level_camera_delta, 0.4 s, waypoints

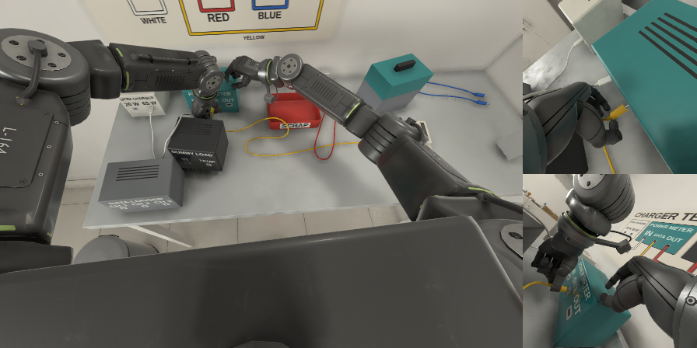R -93 445 527, -56 79 24, -73 -61 30, 3, tips 13 30 102, 13 53 105, 6 37 62, -8 34 56, -18 33 50. L -162 530 474, 36 91 18, 93 -37 4, 10, tips 15 -24 91, 14 -56 92, 6 -36 63, -8 -34 55, -18 -34 49. Base. Head -7 64. Camera 560, 0 90 43, 100 0 0

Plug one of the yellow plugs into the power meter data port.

R499510500500500499527t499473503i500500500m500500500r500500500l500500500 L501501500500500500501t500501499i499500500r500500501l500500499 B500500500
